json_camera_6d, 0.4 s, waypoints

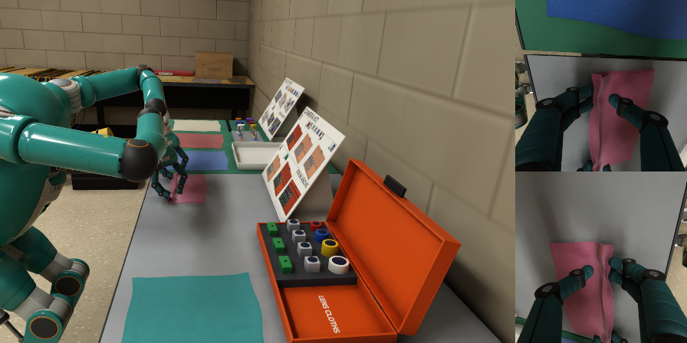R -265 62 1245, 20 91 36, -97 24 -6, 21, tips 0 -20 146, 12 19 147, -12 19 147. L -290 4 1406, 20 91 36, 97 -24 6, 21, tips 0 20 145, 12 -19 146, -12 -19 146. Base. Camera 518, 5 -94 -34
{"right": {"position": [-0.265, 0.062, 1.245], "rotation": [0.138, 0.339, -0.931, -0.969, 0.239, -0.057], "gripper": 0.021, "thumb": [0.000, -0.020, 0.146], "index": [0.012, 0.019, 0.147], "middle": [-0.012, 0.019, 0.147]}, "left": {"position": [-0.290, 0.004, 1.406], "rotation": [-0.138, -0.342, 0.929, 0.970, -0.238, 0.056], "gripper": 0.021, "thumb": [0.000, 0.020, 0.145], "index": [0.012, -0.019, 0.146], "middle": [-0.012, -0.019, 0.146]}, "base": [0.000, 0.000, 0.000]}

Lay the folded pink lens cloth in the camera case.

{"right": {"position": [-0.265, 0.061, 1.245], "rotation": [0.138, 0.339, -0.931, -0.969, 0.239, -0.057], "gripper": 0.020, "thumb": [0.000, -0.019, 0.146], "index": [0.012, 0.018, 0.147], "middle": [-0.012, 0.018, 0.147]}, "left": {"position": [-0.290, 0.002, 1.406], "rotation": [-0.137, -0.342, 0.930, 0.970, -0.239, 0.055], "gripper": 0.020, "thumb": [0.000, 0.019, 0.145], "index": [0.012, -0.019, 0.146], "middle": [-0.012, -0.018, 0.146]}, "base": [0.000, 0.000, 0.000]}
